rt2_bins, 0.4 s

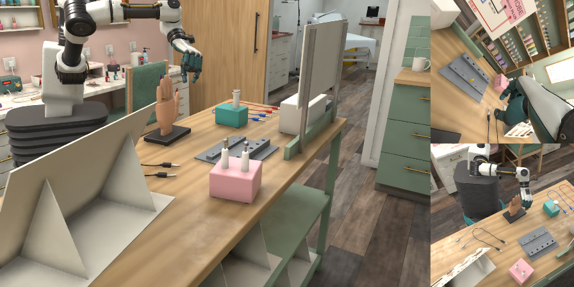R 427 -571 243, -23 -29 -93, 52 -85 13, 12, tips 15 28 125, 15 66 125, 6 43 74, -10 40 66, -21 39 59. Base. Camera 32 -1746 503, 36 85 -38, 92 -39 1

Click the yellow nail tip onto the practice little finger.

0 166 83 90 121 132 121 224 128 128 128 128 128 128 128 128 128 128 128 128 128 128 128 128 128 128
